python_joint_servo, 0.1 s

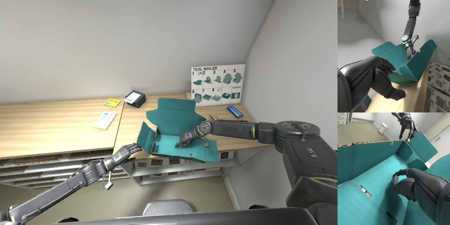R joints 65 45 -105 93 107 -31 -59, 435 -113 868, 0 3 -100, 5 100 3, 0, tips 28 65 79, 25 91 102, 4 33 54, -9 32 49, -18 31 46. L joints -8 62 -40 113 6 19 31, 369 149 934, 40 -56 -72, -42 59 -69, 56, tips 13 -5 105, 18 -73 105, 4 -73 105, -10 -74 102, -22 -73 92. Torso joints 842. Base. Head -3 48. Camera 129 -3 1511, 67 -4 -74, -5 -100 0
right.servo_j([1.141, 0.780, -1.828, 1.618, 1.859, -0.547, -1.033])
right.gripper.move(0.000)
right.move_thumb(0.028, 0.065, 0.079)
right.move_index(0.025, 0.091, 0.102)
right.move_middle(0.004, 0.033, 0.054)
right.move_ring(-0.009, 0.032, 0.049)
right.move_little(-0.018, 0.031, 0.046)
left.servo_j([-0.132, 1.081, -0.699, 1.971, 0.099, 0.333, 0.541])
left.gripper.move(0.056)
left.move_thumb(0.013, -0.005, 0.105)
left.move_index(0.018, -0.073, 0.105)
left.move_middle(0.004, -0.073, 0.105)
left.move_ring(-0.010, -0.074, 0.102)
left.move_little(-0.022, -0.073, 0.092)
torso.move(0.842)
base.move(0.000, 0.000, 0.000)
head.move(-0.052, 0.837)

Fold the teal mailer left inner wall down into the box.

right.servo_j([1.146, 0.764, -1.850, 1.605, 1.831, -0.551, -1.014])
right.move_thumb(0.028, 0.066, 0.079)
right.move_index(0.027, 0.081, 0.105)
left.servo_j([0.306, 1.166, -1.079, 1.949, -0.088, 0.340, 0.849])
left.gripper.move(0.057)
left.move_index(0.018, -0.074, 0.105)
left.move_middle(0.003, -0.076, 0.105)
left.move_little(-0.023, -0.075, 0.091)
head.move(-0.055, 0.837)
